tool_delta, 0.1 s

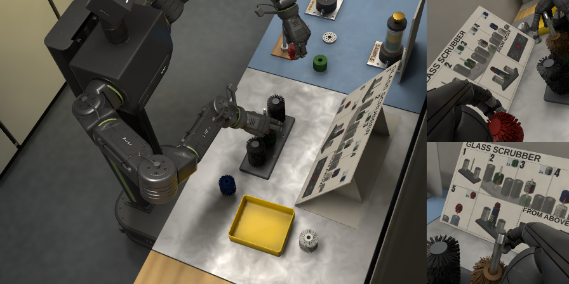R -31 1417 940, 21 87 45, 91 0 -42, 74, tips 13 -4 105, 20 83 106, 5 82 106, -9 34 55, -18 33 50. L 73 1353 1153, 0 100 0, -48 0 88, 34, tips 12 -14 104, 20 -61 105, 5 -61 105, -9 -36 47, -18 -35 42. Base. Camera 1555, -11 84 53, 99 13 0

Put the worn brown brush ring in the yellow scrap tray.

R497500505500500500499t500500500i500500500m500500500r500500499l500500500 L500500500500500500485t503472492i499512497m500513496r500500500l500500500 B500500500
